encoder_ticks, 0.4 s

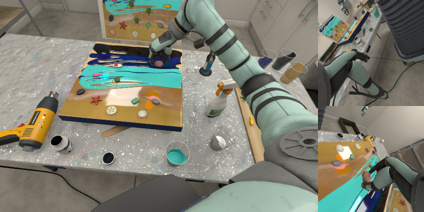R joints 46 49 -13 96 117 -109 -8, 515 -233 237, 10 -3 -99, 23 97 -1, 18, tips 13 18 105, 13 61 105, 5 36 58. L joints -21 68 22 90 139 -99 -53, 271 518 101, -7 -3 -100, -41 91 0, 81, tips 13 16 100, 18 -95 101, 3 -95 102. Torso joints 255. Base. Head -25 50. Camera 119 -31 610, 49 -27 -83, -42 -91 5
2571,2602,1905,3144,3385,812,1955,18,13,18,105,13,61,105,5,36,58,1806,2819,2293,3078,3635,924,1449,81,13,16,100,18,-95,101,3,-95,102,255,0,0,2048,1764,2618

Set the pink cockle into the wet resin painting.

2585,2559,1882,3164,3343,819,1986,3,13,22,104,13,56,104,5,36,57,1804,2819,2296,3079,3637,924,1450,81,13,17,100,18,-95,101,3,-95,102,254,0,0,2048,1766,2617
